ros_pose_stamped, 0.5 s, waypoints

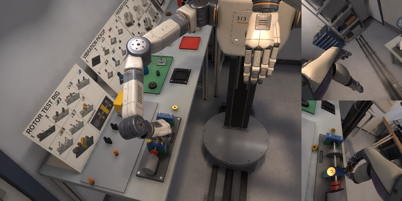R 565 -295 119, 0 0 -100, -85 53 0, 17, tips 15 30 124, 24 62 126, 7 62 125, -11 43 56, -22 42 51. L 507 -7 487, 0 0 -100, -100 0 0, 96, tips 15 12 123, 21 -106 124, 4 -106 125, -13 -107 122, -28 -104 102. Base. Camera 1068 -37 948, -61 -32 -73, -30 94 -16
right_pose: {position: {x: 0.5648, y: -0.2954, z: 0.1194}, orientation: {x: -0.484, y: 0.875, z: 0.000, w: 0.002}}
right_gripper: {position: 0.0166}
right_thumb: {thumb_x: 0.0151, thumb_y: 0.0302, thumb_z: 0.1245}
right_index: {index_x: 0.0243, index_y: 0.0618, index_z: 0.1256}
right_middle: {middle_x: 0.0067, middle_y: 0.0619, middle_z: 0.1253}
right_ring: {ring_x: -0.0105, ring_y: 0.0426, ring_z: 0.0560}
right_little: {little_x: -0.0222, little_y: 0.0417, little_z: 0.0507}
left_pose: {position: {x: 0.5075, y: -0.0066, z: 0.4870}, orientation: {x: 0.707, y: -0.707, z: 0.000, w: 0.000}}
left_gripper: {position: 0.0960}
left_thumb: {thumb_x: 0.0150, thumb_y: 0.0120, thumb_z: 0.1231}
left_index: {index_x: 0.0211, index_y: -0.1057, index_z: 0.1242}
left_middle: {middle_x: 0.0040, middle_y: -0.1062, middle_z: 0.1253}
left_ring: {ring_x: -0.0126, ring_y: -0.1069, ring_z: 0.1215}
left_little: {little_x: -0.0282, little_y: -0.1044, little_z: 0.1022}
base: {forward: 0.0000, left: 0.0000, turn_left: 0.000}

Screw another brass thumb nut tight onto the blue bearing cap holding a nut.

right_pose: {position: {x: 0.5653, y: -0.2963, z: 0.1134}, orientation: {x: -0.483, y: 0.875, z: 0.001, w: 0.002}}
right_gripper: {position: 0.0019}
right_thumb: {thumb_x: 0.0169, thumb_y: 0.0470, thumb_z: 0.1190}
right_index: {index_x: 0.0226, index_y: 0.0523, index_z: 0.1225}
right_middle: {middle_x: 0.0061, middle_y: 0.0530, middle_z: 0.1215}
right_ring: {ring_x: -0.0108, ring_y: 0.0428, ring_z: 0.0558}
right_little: {little_x: -0.0217, little_y: 0.0417, little_z: 0.0505}
left_pose: {position: {x: 0.5077, y: -0.0069, z: 0.4869}, orientation: {x: 0.707, y: -0.707, z: 0.000, w: 0.000}}
base: {forward: 0.0001, left: 0.0000, turn_left: 0.000}
